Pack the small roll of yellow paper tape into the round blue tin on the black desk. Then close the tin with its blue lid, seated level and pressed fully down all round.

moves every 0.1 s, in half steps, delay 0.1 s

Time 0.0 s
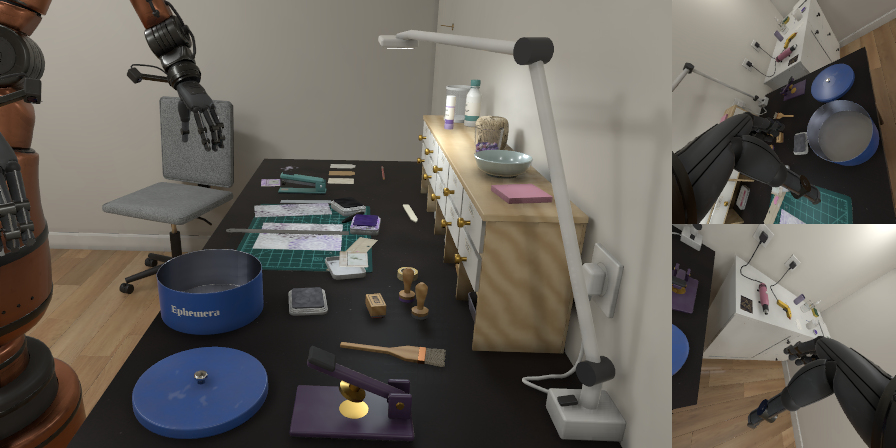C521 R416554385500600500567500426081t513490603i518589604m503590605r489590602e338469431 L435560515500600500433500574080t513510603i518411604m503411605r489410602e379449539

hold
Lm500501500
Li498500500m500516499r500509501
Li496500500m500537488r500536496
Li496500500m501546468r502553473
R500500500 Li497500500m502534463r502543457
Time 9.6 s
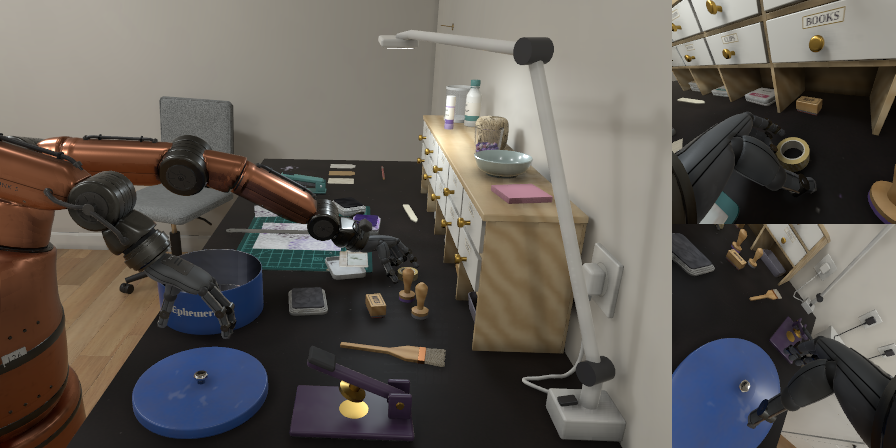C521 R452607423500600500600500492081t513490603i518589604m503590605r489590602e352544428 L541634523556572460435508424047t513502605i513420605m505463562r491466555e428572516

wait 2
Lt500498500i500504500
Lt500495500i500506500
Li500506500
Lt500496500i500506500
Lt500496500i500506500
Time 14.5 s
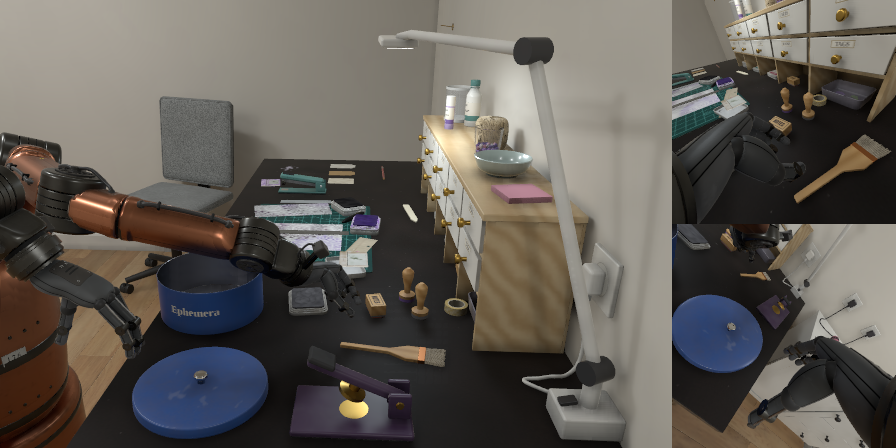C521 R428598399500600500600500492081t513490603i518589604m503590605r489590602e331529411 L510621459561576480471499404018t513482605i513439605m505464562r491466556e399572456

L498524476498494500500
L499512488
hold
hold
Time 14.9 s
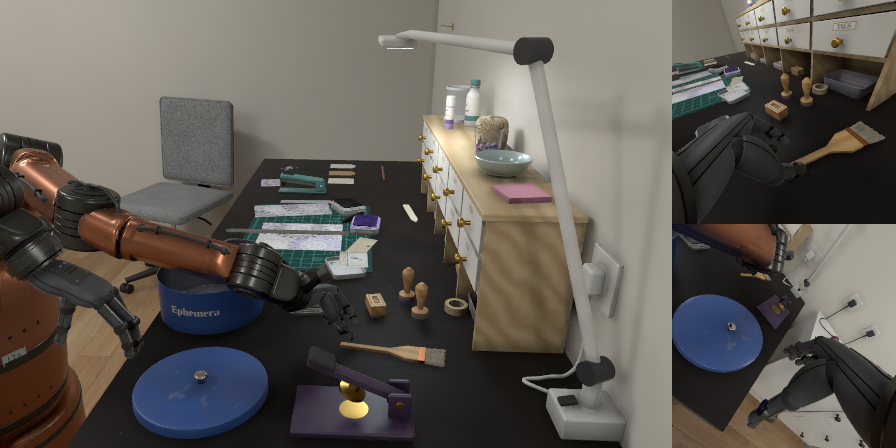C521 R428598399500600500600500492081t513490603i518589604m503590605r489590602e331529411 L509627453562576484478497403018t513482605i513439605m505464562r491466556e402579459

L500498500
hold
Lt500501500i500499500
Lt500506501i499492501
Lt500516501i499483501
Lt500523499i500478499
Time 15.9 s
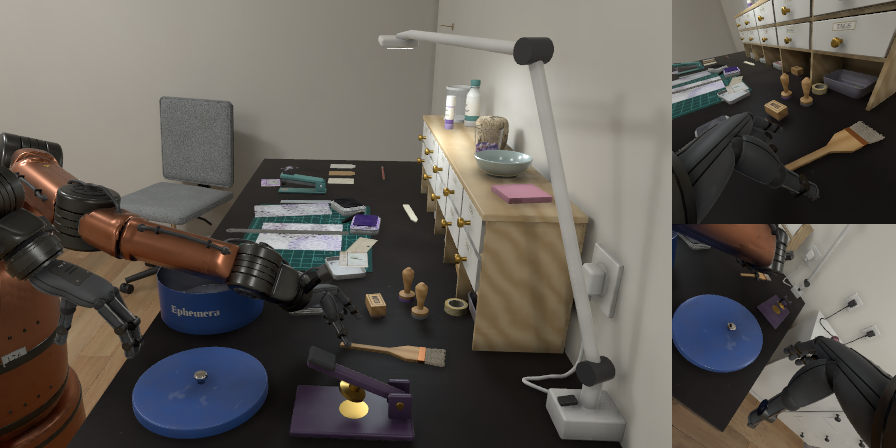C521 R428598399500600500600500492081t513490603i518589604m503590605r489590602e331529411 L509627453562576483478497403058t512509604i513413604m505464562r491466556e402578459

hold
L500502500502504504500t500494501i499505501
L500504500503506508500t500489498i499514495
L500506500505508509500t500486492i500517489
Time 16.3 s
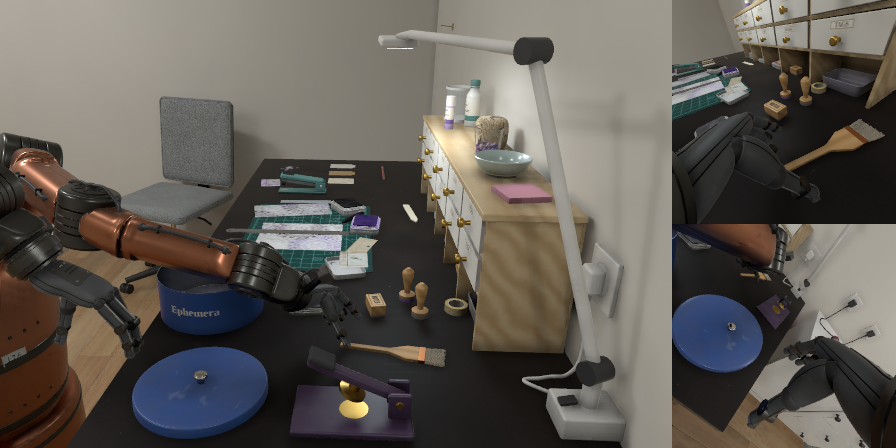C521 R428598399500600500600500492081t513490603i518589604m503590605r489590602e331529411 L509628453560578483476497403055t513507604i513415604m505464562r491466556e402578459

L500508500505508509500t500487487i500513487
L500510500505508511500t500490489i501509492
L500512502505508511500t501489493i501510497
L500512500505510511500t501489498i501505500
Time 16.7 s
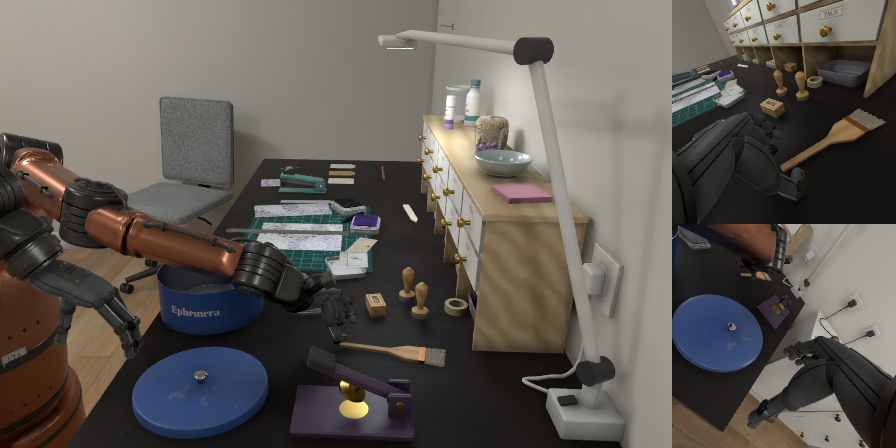C521 R428598399500600500600500492081t513490603i518589604m503590605r489590602e331529411 L509630453553583483470499404029t513490592i513434592m505464562r491466556e404578461

L500510500505510509500t501494499i501505500
L500510500505508509500i500504500
L500508500503508508500i500504500
L500506500501506506500
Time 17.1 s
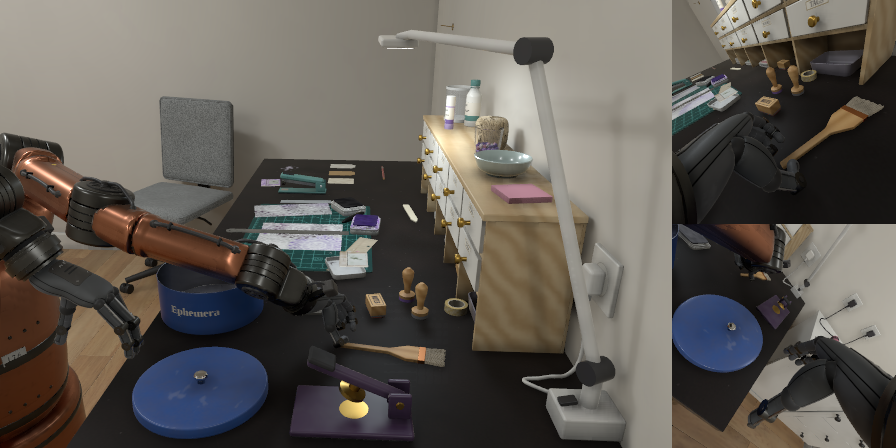C521 R428598399500600500600500492081t513490603i518589604m503590605r489590602e331529411 L509632453547587483464500407017t514482590i514441592m505464562r491466556e406578463

Lt500497500
L500500500t500498500i501503499
Lt500498500i500500499
Lt500498499i500503499r500500499
Lt500499500i499499501r501500500
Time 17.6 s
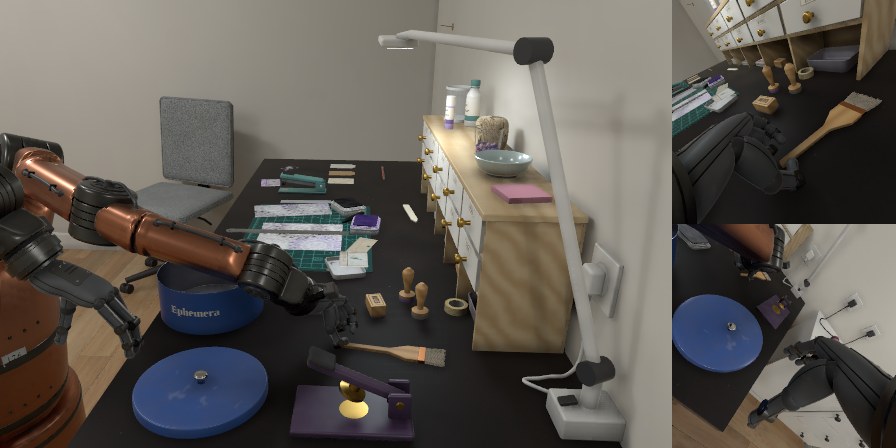C521 R428598399500600500600500492081t513490603i518589604m503590605r489590602e331529411 L509633453545588482462500407014t514480590i514443591m505464562r491466555e407578463

L500500502i500499501
L500504500
L500508500
L500508500r499500500
L500506500
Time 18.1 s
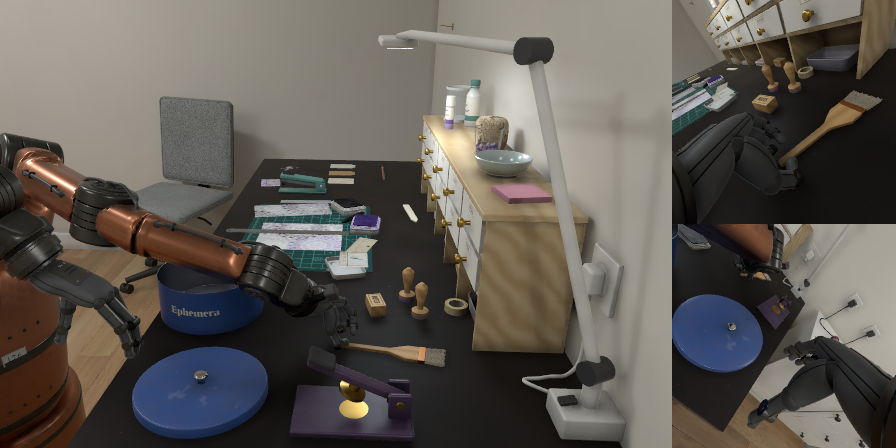C521 R428598399500600500600500492081t513490603i518589604m503590605r489590602e331529411 L509634453545588482462500407013t514479590i514442592m505464562r492466555e407579464

L498504500
L498502500
L500502500
L500502500
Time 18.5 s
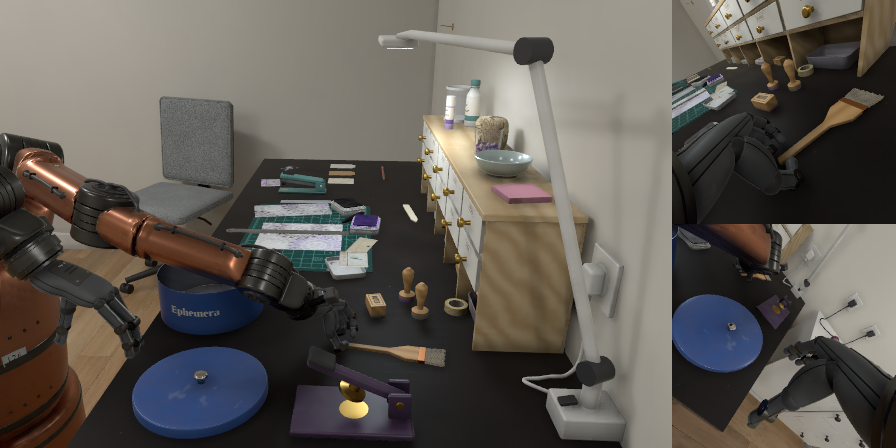C521 R428598399500600500600500492081t513490603i518589604m503590605r489590602e331529411 L509635453545588482462500407013t514479590i514442592m505464562r491466555e407580464

L500502500
L498502500
L500502500
L500502500
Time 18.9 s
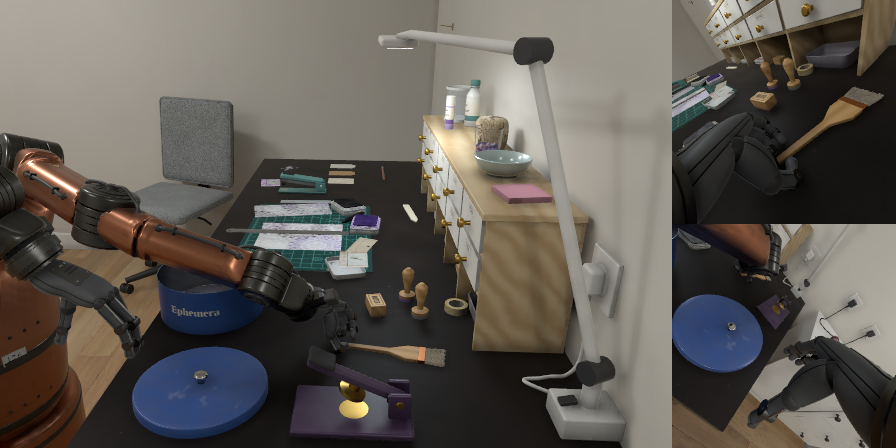C521 R428598399500600500600500492081t513490603i518589604m503590605r489590602e331529411 L509636453545588482462500407013t514479590i514442592m505464562r491466555e407580464

hold
L500502500
hold
L500500502
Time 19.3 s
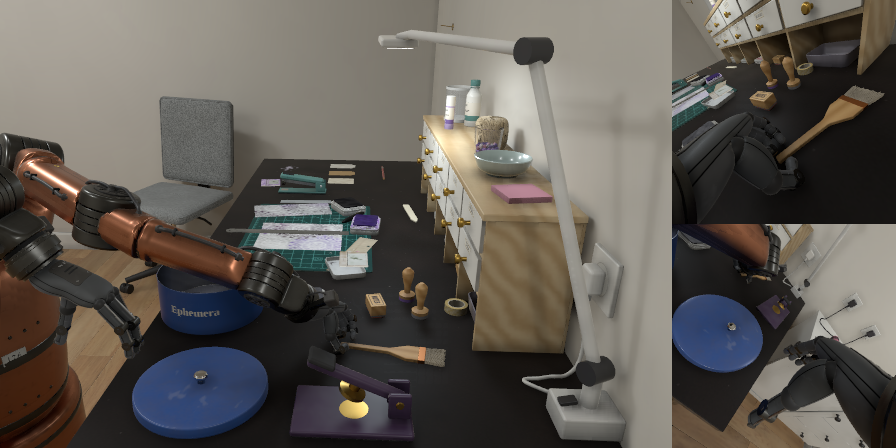C521 R428598399500600500600500492081t513490603i518589604m503590605r489590602e331529411 L509637453545588482462500407013t514479590i514442592m505464562r491466555e407581465

hold
hold
Lt500495500i500505500
hold
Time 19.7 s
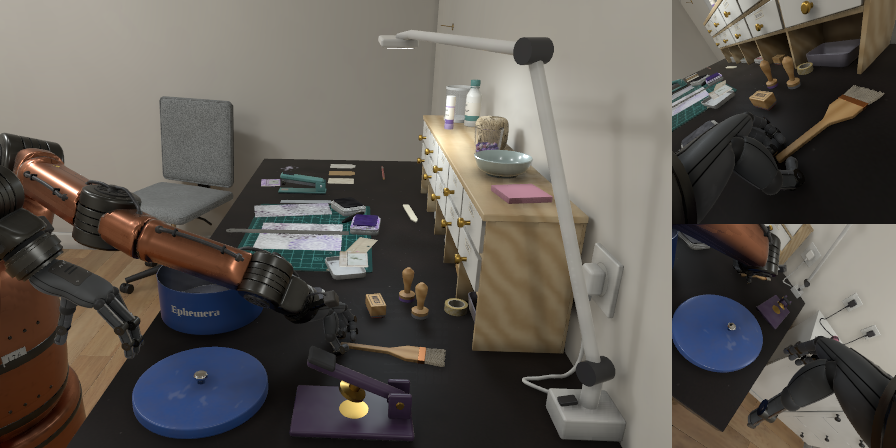C521 R428598399500600500600500492081t513490603i518589604m503590605r489590602e331529411 L509637453545588482462500407013t514479590i514443592m505464562r491466555e407581465

Li501505500
Li501505500
Li501505500
Lt500498500i500505500
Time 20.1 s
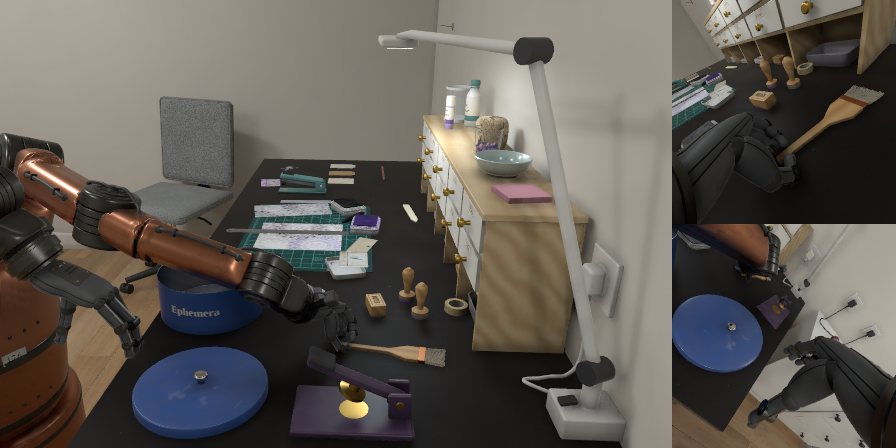C521 R428598399500600500600500492081t513490603i518589604m503590605r489590602e331529411 L509637453545588482462500407005t514474590i515449592m505464562r491466555e407581465

Lt501501500i500502500
Lt500499499i500502498m500500499r500500499
Lt501497498i501504497m500500497r500500497
L500502500
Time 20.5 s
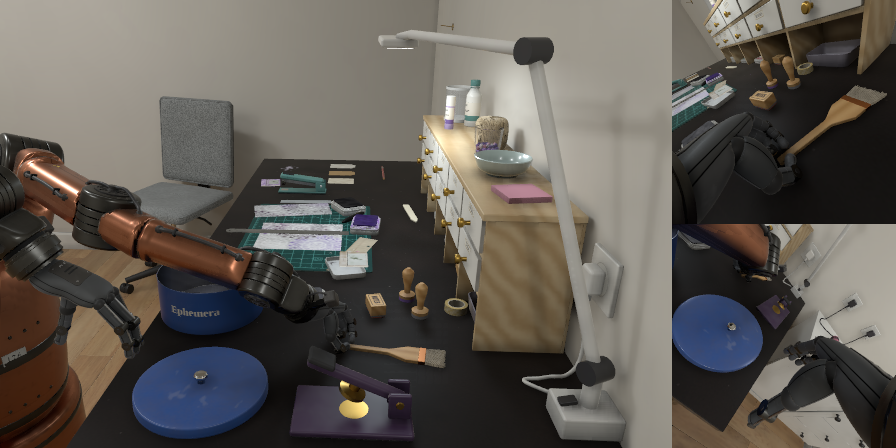C521 R428598399500600500600500492081t513490603i518589604m503590605r489590602e331529411 L509637453545588482462500407004t514474590i515451592m505464562r491466555e407581465

Lt501496499i501504499m500500497r500500498
L498502500t500496499m500500497r500500498
Lr500500498
L500504500m500500497r500500498
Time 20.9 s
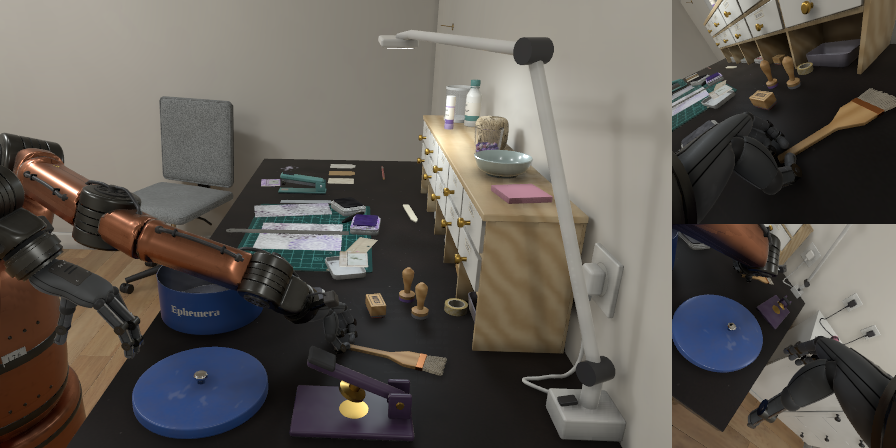C521 R428598399500600500600500492081t513490603i518589604m503590605r489590602e331529411 L509637453545588482462500407003t515474590i516452592m505464558r491466552e407581465

Lr500499498
L500502502
Lm500499499
Lm500499499r500499499
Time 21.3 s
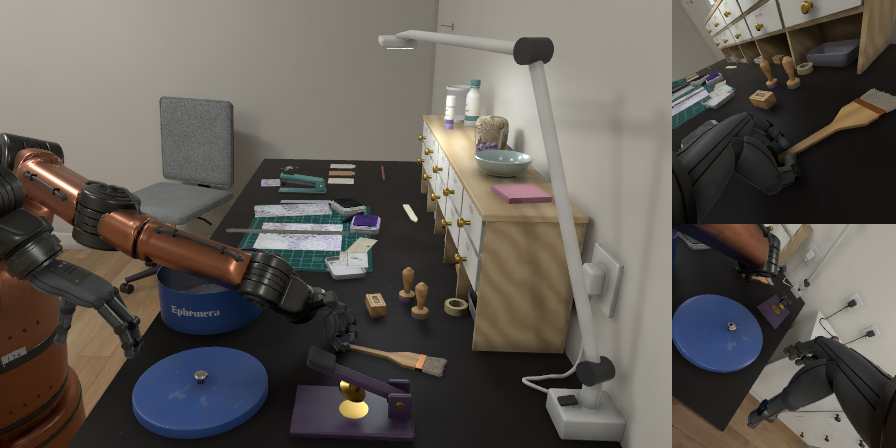C521 R428598399500600500600500492081t513490603i518589604m503590605r489590602e331529411 L509637453545588482462500407003t515474590i516452592m505464555r491466549e407581465

L500502500
hold
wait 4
L500494502
L500486502
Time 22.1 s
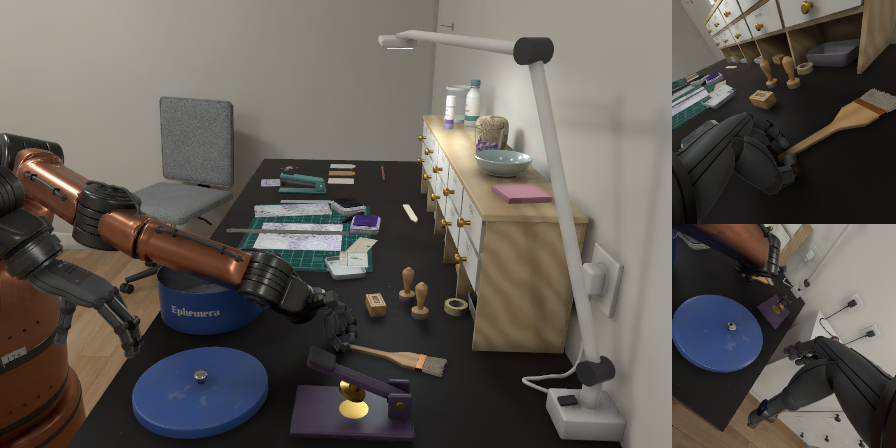C521 R428598399500600500600500492081t513490603i518589604m503590605r489590602e331529411 L509637453545588482462500407004t515474590i516452592m505463554r491465549e407581465

L500480500t500495498i500505498
L498480498
L498480500
L500480500
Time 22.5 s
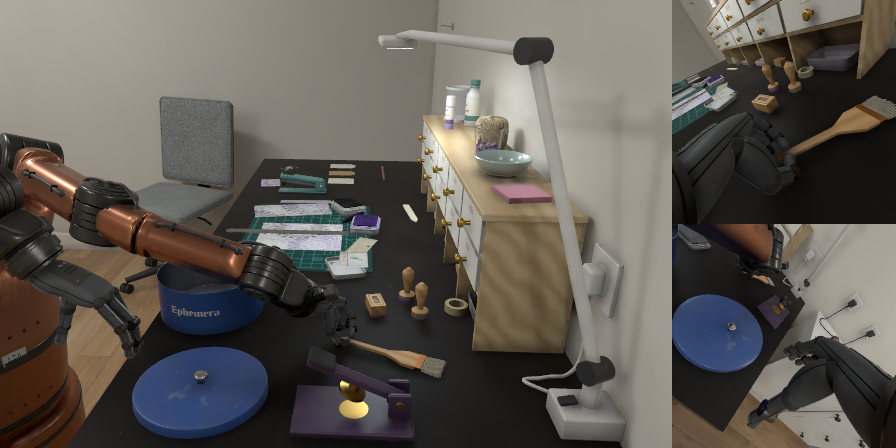C521 R428598399500600500600500492081t513490603i518589604m503590605r489590602e331529411 L509634453545588482462500407003t514474591i515452592m505463554r491465549e407578463

L500480500
L500482500
hold
L500496500
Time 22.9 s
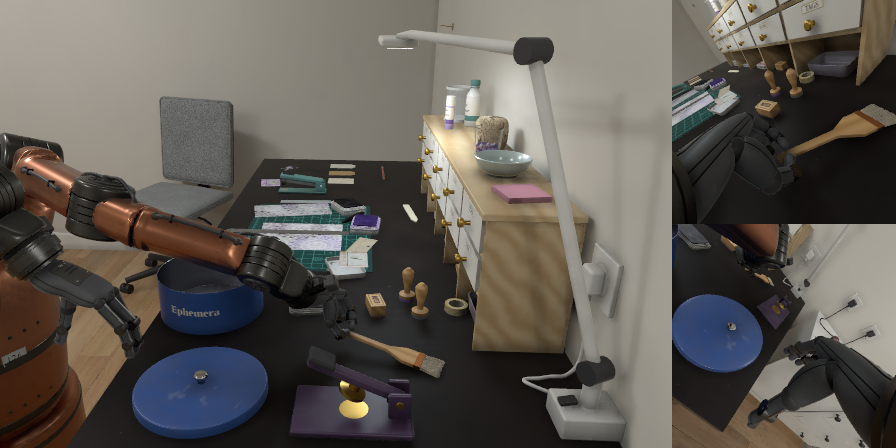C521 R428598399500600500600500492081t513490603i518589604m503590605r489590602e331529411 L509630453545588482462500407003t514474591i515452592m505463554r491465549e406576463

hold
hold
Lt500494498i501506497
L498498500t501489495i502510494
L498490500t502486493i503513492
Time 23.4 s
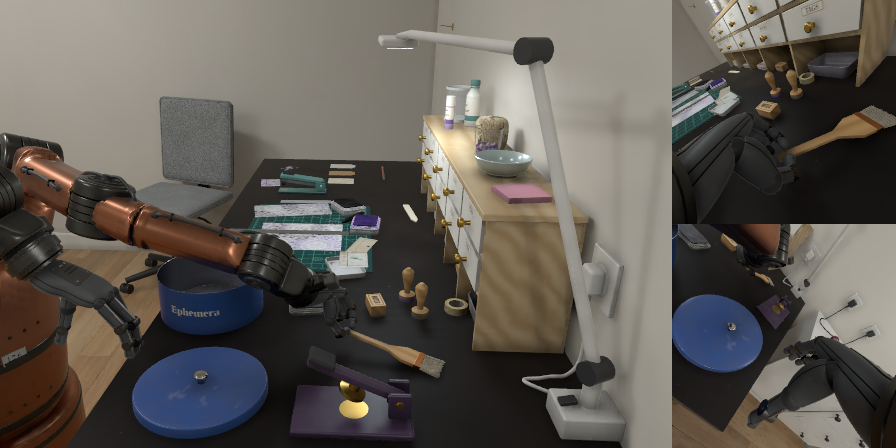C521 R428598399500600500600500492081t513490603i518589604m503590605r489590602e331529411 L509629453545588482462500407003t514474591i515452592m505463554r491465549e406576463

L500484500m500500499r500499499
L500480502t502485492
L500480502i503514491
L500480500r500500499
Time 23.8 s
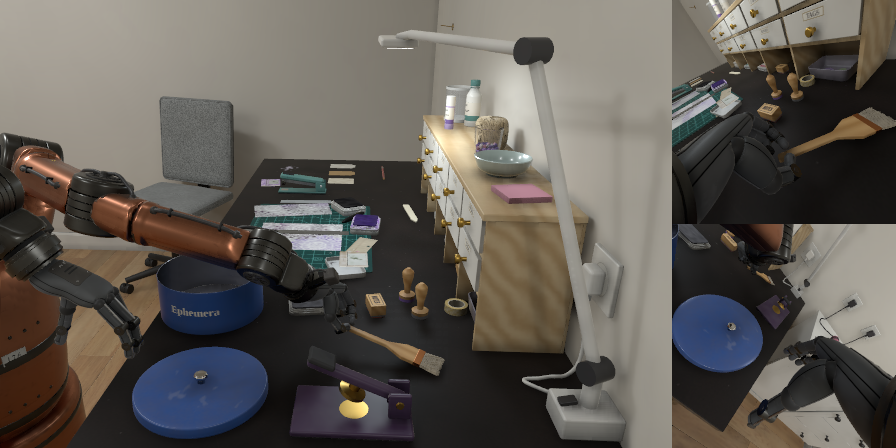C521 R428598399500600500600500492081t513490603i518589604m503590605r489590602e331529411 L509627453545588482462500407003t514473591i515452592m505463554r491464548e406574462

L500482500
L500488500
hold
hold
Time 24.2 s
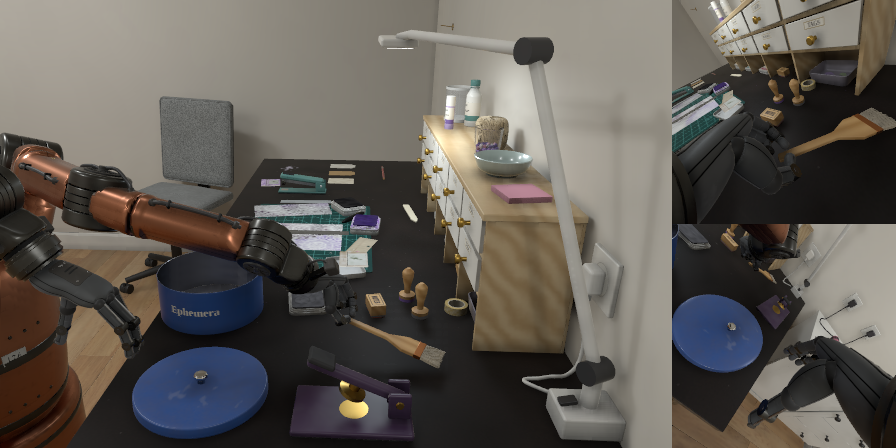C521 R428598399500600500600500492081t513490603i518589604m503590605r489590602e331529411 L509623453545588482462500407003t514473591i516452593m505463553r491464547e406572462

L497490506504500498500
L495482510508502497500
L494472516513504493500
L496466522517504492500
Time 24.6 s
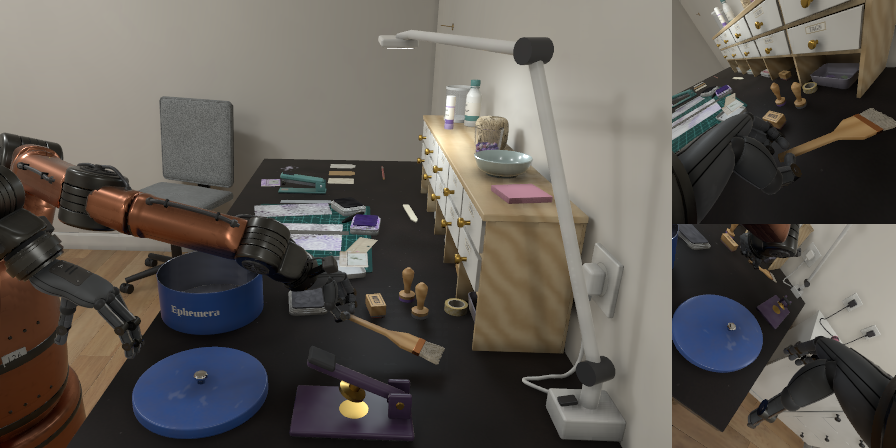C521 R428598399500600500600500492081t513490603i518589604m503590605r489590602e331529411 L509621454545588484462503408003t514473591i516452593m505463553r491464547e404571461

L495458528523506490500
L493452531527508489500
L492448535527508487500
L494450538529510487500
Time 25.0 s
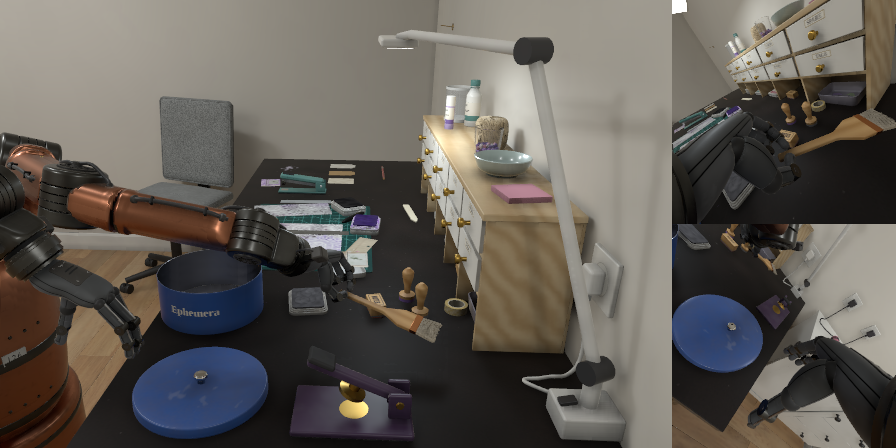C521 R428598399500600500600500492081t513490603i518589604m503590605r489590602e331529411 L508613460551586496458521412003t514473591i516452593m505463553r491464547e398568455

L496454540529510487500
L498458542529510487500
L500464542530512485500
L502472540530512485500
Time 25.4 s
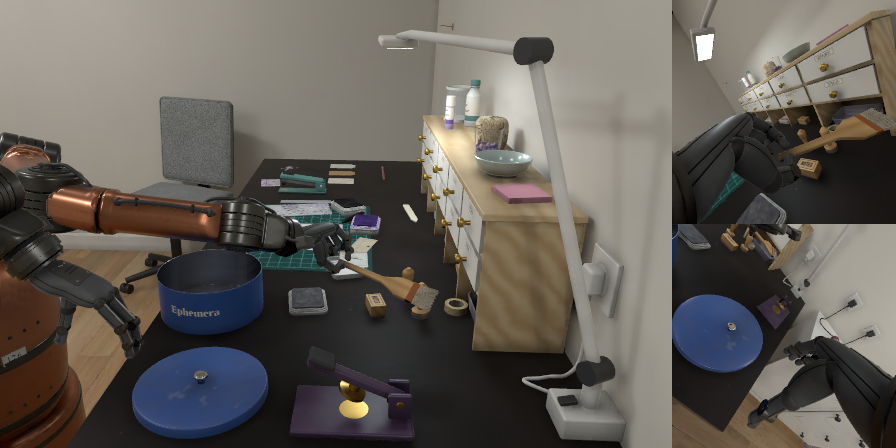C521 R428598399500600500600500492081t513490603i518589604m503590605r489590602e331529411 L508603469560580509455543422003t514473591i516452593m505463553r491464547e391569451

L504476543530510485500
L504480543529512487500
L506480543529512487500
L508480543531512489500
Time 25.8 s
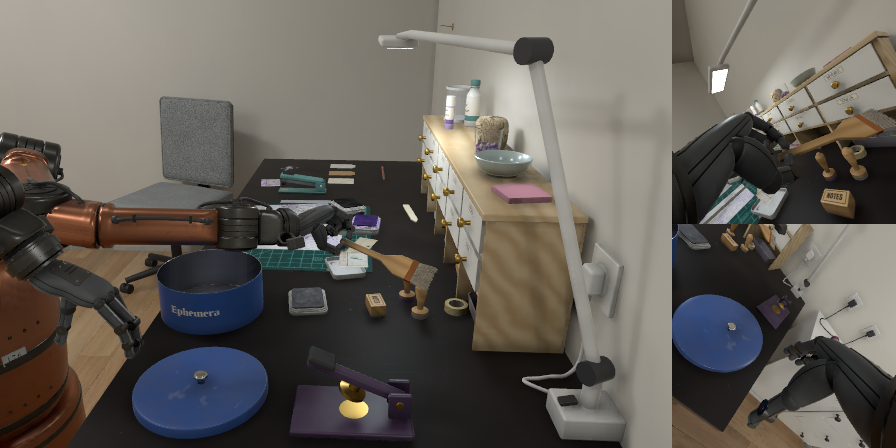C521 R428598399500600500600500492081t513490603i518589604m503590605r489590602e331529411 L509597478569570520454563438003t514473591i516453593m505463553r491464547e388575448

L510480541531514489500
L512478541529516489500
L512480543529516491500
L512480541529516491500
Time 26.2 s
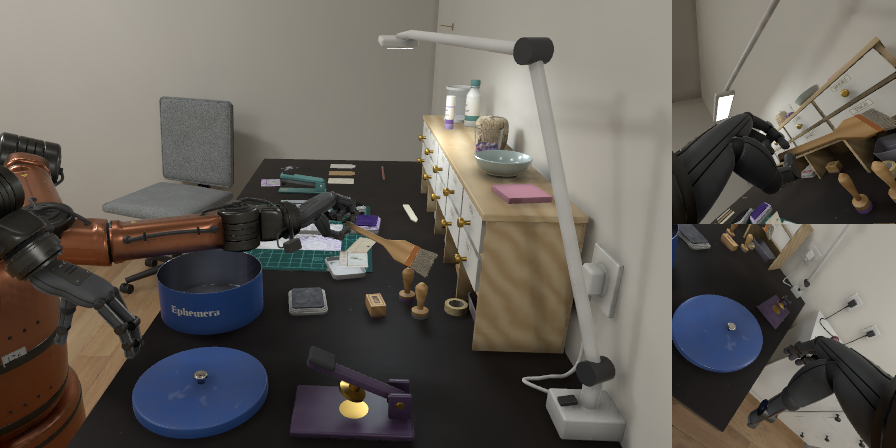C521 R428598399500600500600500492081t513490603i518589604m503590605r489590602e331529411 L511592487576559527454579459003t514473591i516453593m505463553r491464547e389586450

L514482542529516491500
L516484542529518491500
L518486546529520493500
L520488544527520495500e531548549
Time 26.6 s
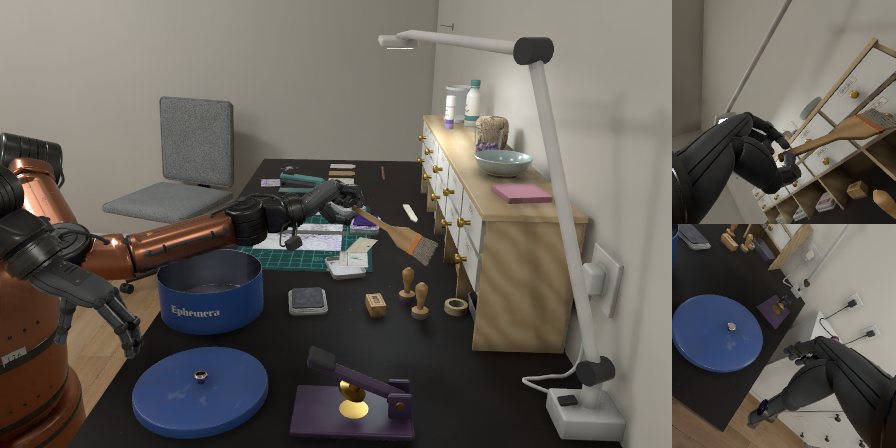C521 R428598399500600500600500492081t513490603i518589604m503590605r489590602e331529411 L515588497583548528456588483003t514473591i516453593m505463553r491464547e393597456

L522490542527520495500e535538552
L524496541527522495500e539532556
L528500539526522497500e540524558
L529502537526522499500e542512558
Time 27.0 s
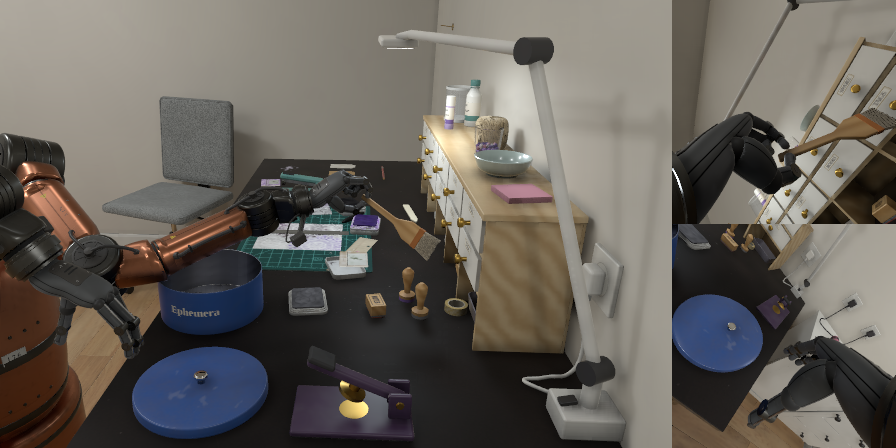C521 R428598399500600500600500492081t513490603i518589604m503590605r489590602e331529411 L520587505589539524458590508003t514473591i516452593m505463553r491464547e401606467

L529504535524522498500e541502556
L529510535522520500500e539492550
L525510529518518502500e536486542
L520508522514516501500e531482533
